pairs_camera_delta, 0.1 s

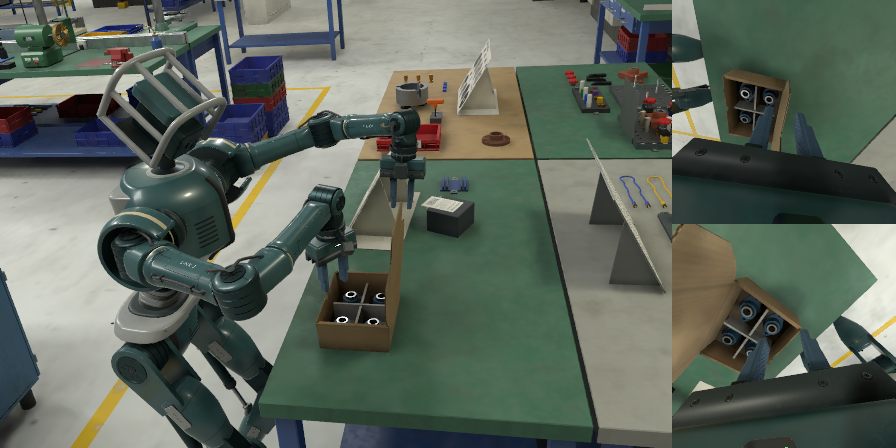R -4 129 1458, 7 86 51, -77 37 -52, 44. L 168 -53 1647, 0 94 35, 98 8 -21, 30. Base. Camera 986, -8 -88 -46

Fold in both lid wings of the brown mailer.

R: position x=-2 y=-7 z=-17 rotation rx=+1.3 ry=+7.1 rz=+3.5 grip=-4 | L: position x=+0 y=+0 z=+0 | base forward=+0 left=+0 turn_left=+0.0
